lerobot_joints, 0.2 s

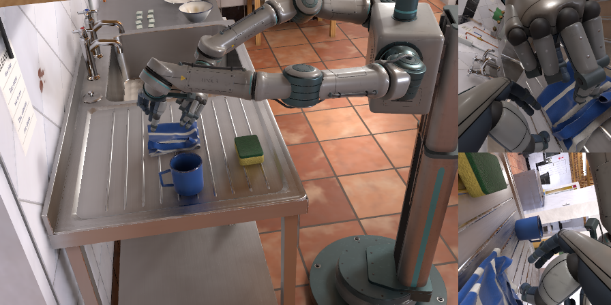R joints 109 -15 47 42 30 -40 -105, 639 273 973, 51 39 -76, -35 91 24, 33, tips 15 24 122, 24 72 123, 7 72 123, -8 31 78, -18 32 71. L joints 101 34 80 34 -24 -87 -61, 722 292 976, 28 9 -95, -24 97 2, 36, tips 15 -23 122, 24 -73 123, 6 -73 123, -9 -32 78, -18 -32 70. Torso joints 736. Camera 295 1423 1720, 16 -79 -59, -99 -15 -5
{"right_j1.pos": 109.3, "right_j2.pos": -15.3, "right_j3.pos": 47.2, "right_j4.pos": 41.9, "right_j5.pos": 29.6, "right_j6.pos": -39.6, "right_j7.pos": -104.9, "right_grip.pos": 36, "right_thumb_x.pos": 14.8, "right_thumb_y.pos": 23.5, "right_thumb_z.pos": 121.8, "right_index_x.pos": 23.7, "right_index_y.pos": 71.9, "right_index_z.pos": 123.1, "right_middle_x.pos": 6.7, "right_middle_y.pos": 72.1, "right_middle_z.pos": 123.0, "right_ring_x.pos": -8.4, "right_ring_y.pos": 31.2, "right_ring_z.pos": 78.4, "right_little_x.pos": -18.3, "right_little_y.pos": 32.3, "right_little_z.pos": 70.6, "left_j1.pos": 100.6, "left_j2.pos": 34.1, "left_j3.pos": 80.3, "left_j4.pos": 33.7, "left_j5.pos": -24.1, "left_j6.pos": -86.7, "left_j7.pos": -60.9, "left_grip.pos": 38, "left_thumb_x.pos": 15.1, "left_thumb_y.pos": -22.6, "left_thumb_z.pos": 121.9, "left_index_x.pos": 23.6, "left_index_y.pos": -73.0, "left_index_z.pos": 123.0, "left_middle_x.pos": 6.3, "left_middle_y.pos": -73.3, "left_middle_z.pos": 122.9, "left_ring_x.pos": -8.6, "left_ring_y.pos": -31.6, "left_ring_z.pos": 78.0, "left_little_x.pos": -18.2, "left_little_y.pos": -32.4, "left_little_z.pos": 69.9, "t1.pos": 736.0}

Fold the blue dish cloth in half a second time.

{"right_j1.pos": 108.8, "right_j2.pos": -12.9, "right_j3.pos": 48.5, "right_j4.pos": 44.0, "right_j5.pos": 29.4, "right_j6.pos": -40.0, "right_j7.pos": -108.4, "right_grip.pos": 43, "right_thumb_x.pos": 14.9, "right_thumb_y.pos": 19.8, "right_thumb_z.pos": 121.8, "right_index_x.pos": 23.7, "right_index_y.pos": 75.3, "right_index_z.pos": 123.1, "right_middle_x.pos": 6.7, "right_middle_y.pos": 75.5, "right_middle_z.pos": 123.0, "right_ring_x.pos": -8.4, "right_ring_y.pos": 31.1, "right_ring_z.pos": 77.7, "right_little_x.pos": -18.1, "right_little_y.pos": 32.4, "right_little_z.pos": 71.0, "left_j1.pos": 102.0, "left_j2.pos": 35.1, "left_j3.pos": 77.2, "left_j4.pos": 37.1, "left_j5.pos": -27.6, "left_j6.pos": -82.6, "left_j7.pos": -56.0, "left_grip.pos": 53, "left_thumb_x.pos": 15.2, "left_thumb_y.pos": -14.8, "left_thumb_z.pos": 121.8, "left_index_x.pos": 23.6, "left_index_y.pos": -79.9, "left_index_z.pos": 122.9, "left_middle_x.pos": 6.3, "left_middle_y.pos": -80.1, "left_middle_z.pos": 122.8, "left_ring_x.pos": -8.6, "left_ring_y.pos": -31.5, "left_ring_z.pos": 77.6, "left_little_x.pos": -17.9, "left_little_y.pos": -32.7, "left_little_z.pos": 70.5, "t1.pos": 735.9}
